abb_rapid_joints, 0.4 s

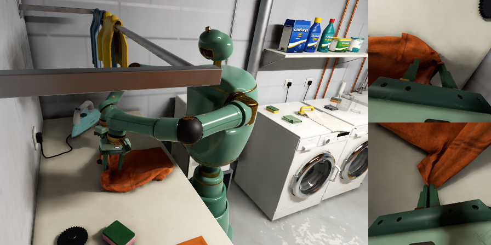R joints 100 28 -123 81 -105 66 -95, 552 -192 926, 13 0 -99, 75 65 10, 3. L joints 97 24 -101 81 -121 90 123, 563 123 1012, 15 0 -99, 99 4 15, 50. Torso joints 381. Base. Camera 686 967 1638, -41 -80 -44, -91 41 9
T_ROB_R: MoveAbsJ [99.6,28.2,-122.5,81.4,-105.0,65.8,-95.4], vmax, fine, tool0;
T_ROB_R: g_MoveTo 3.4;
T_ROB_L: MoveAbsJ [96.6,24.0,-100.7,80.5,-121.0,90.0,123.2], vmax, fine, tool0;
T_ROB_L: g_MoveTo 50.0;
Set_torso [381.4];
Set_base [0.0,0.0,0.0];

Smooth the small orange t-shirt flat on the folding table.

T_ROB_R: MoveAbsJ [99.6,28.2,-122.6,81.5,-105.2,65.7,-95.3], vmax, fine, tool0;
T_ROB_R: g_MoveTo 1.4;
T_ROB_L: MoveAbsJ [101.7,35.1,-100.8,98.6,-118.7,96.4,123.4], vmax, fine, tool0;
T_ROB_L: g_MoveTo 64.7;
Set_base [-0.1,0.1,0.0];
